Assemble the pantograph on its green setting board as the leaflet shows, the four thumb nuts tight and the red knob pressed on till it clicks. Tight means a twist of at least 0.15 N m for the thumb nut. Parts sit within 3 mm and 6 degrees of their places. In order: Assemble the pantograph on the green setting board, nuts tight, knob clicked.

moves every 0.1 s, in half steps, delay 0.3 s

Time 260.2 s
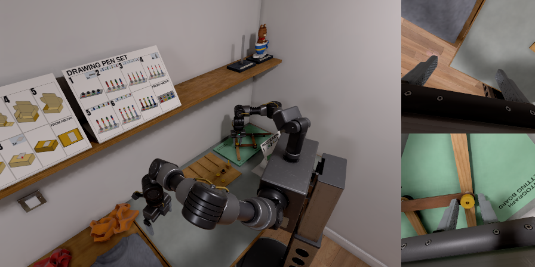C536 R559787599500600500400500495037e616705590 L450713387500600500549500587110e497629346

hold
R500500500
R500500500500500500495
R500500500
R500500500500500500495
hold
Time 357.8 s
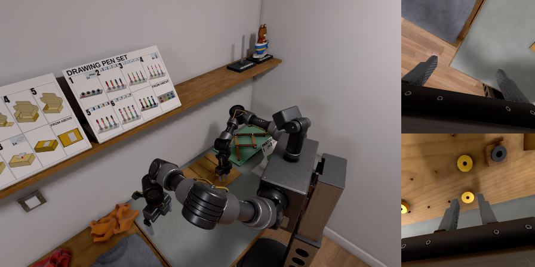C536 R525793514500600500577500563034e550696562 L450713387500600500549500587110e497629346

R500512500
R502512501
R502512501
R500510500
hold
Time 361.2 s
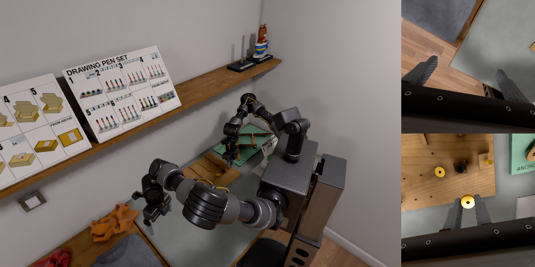C536 R540774533500600501570500571023e573681578 L450713387500600500549500587110e497630346

R573498586500482500500
R573496588500482500500
R572496589501482498500e624506524
R570496588501482498500
R571496587501482498500
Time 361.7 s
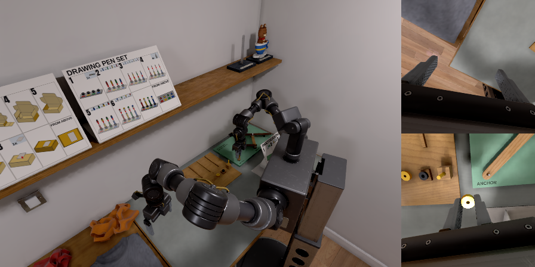C536 R558773554499600500558500581023e602683588 L450713387500600500549500587110e497630346

R571496587500482500500
R571496587500482500500
R571496587502482501500
R566496582502484501500
R562498578503486499500
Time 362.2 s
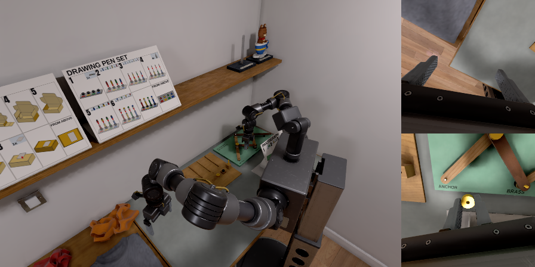C536 R575772575500600499545501589023e631686590 L450713387500600500549500587110e497629346

R554500567501490498500
R547504559501492498500
R538508546
R530512535
R518514522
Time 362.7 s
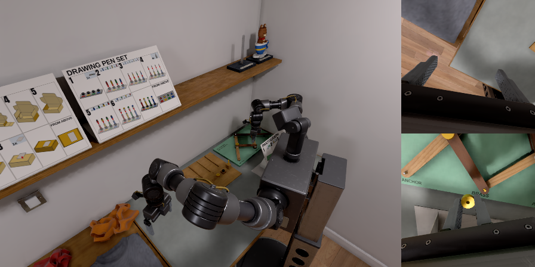C536 R589772593500600499536501593023e647691586 L450713387500600500549500587110e497629346

R511514514
R504510504
R502506501
hold
hold
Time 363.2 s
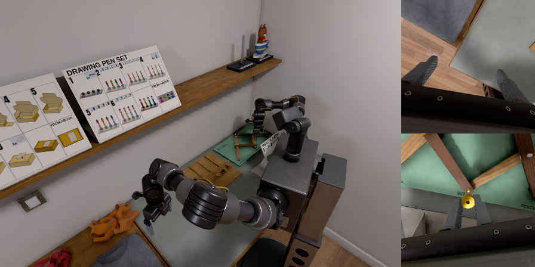C536 R594775598500600500535500594023e650693585 L450713387500600500549500587110e497629346

hold
R500502500
hold
R500506500
R500508500
R500512500
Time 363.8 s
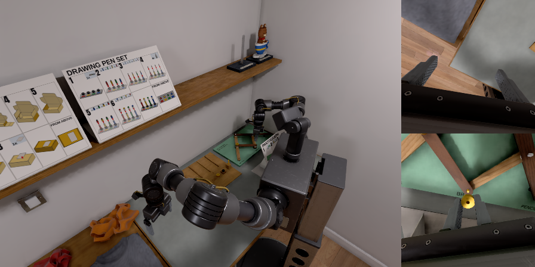C536 R594776598500600500535500594023e650693585 L450713387500600500549500587110e497629346

R500512500
R500512500
R500512500
R501512498
R501512498
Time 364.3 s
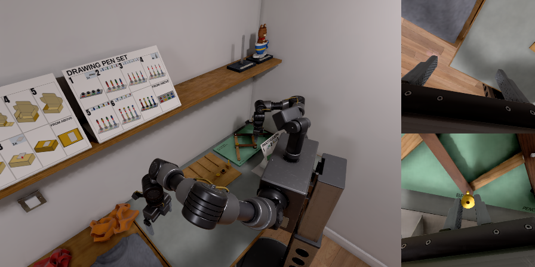C536 R594778598500600500535500594023e650694585 L450713387500600500549500587110e497629346

R500510500
R500510500
R500510500
R501512498
R500512500
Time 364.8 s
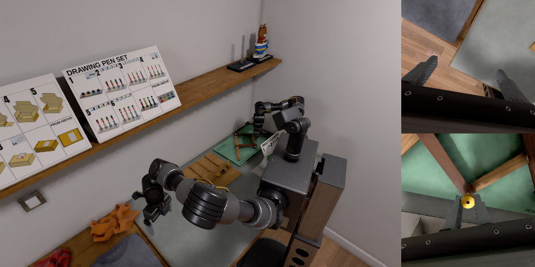C536 R594781598500600500535500594023e649694586 L450713387500600500549500587110e497629346

R502510501
R502508501
hold
R500504500
hold
